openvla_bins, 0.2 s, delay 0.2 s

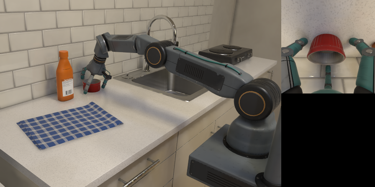R -254 -45 1403, -37 75 56, -89 -9 -46, 117, tips 0 -67 146, 59 35 146, -56 32 147. Camera 1412, 5 -93 -36

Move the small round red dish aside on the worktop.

134 107 115 128 128 128 205 128 129 128 127 127 128 128 128 128
